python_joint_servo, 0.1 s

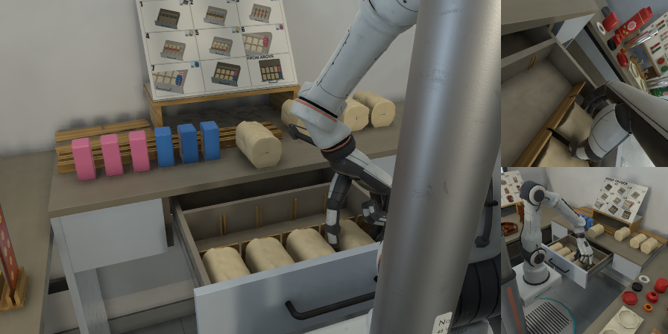R joints 4 0 135 -51 70 80, 371 -104 64, -26 19 -95, 0 -98 -19, 81, tips 22 15 177, 34 117 178, 9 118 178, -14 57 93, -30 55 84. Torso joints 390. Base. Camera -231 335 583, 85 -30 -44, -34 -94 -1
arm.servo_j([0.063, 0.006, 2.361, -0.892, 1.230, 1.404])
arm.gripper.move(0.081)
arm.move_thumb(0.022, 0.015, 0.177)
arm.move_index(0.034, 0.117, 0.178)
arm.move_middle(0.009, 0.118, 0.178)
arm.move_ring(-0.014, 0.057, 0.093)
arm.move_little(-0.030, 0.055, 0.084)
torso.move(0.390)
base.move(0.000, 0.000, 0.000)

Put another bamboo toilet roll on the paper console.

arm.servo_j([0.062, 0.015, 2.369, -0.892, 1.213, 1.421])
arm.move_thumb(0.021, 0.015, 0.177)
arm.move_ring(-0.014, 0.057, 0.094)
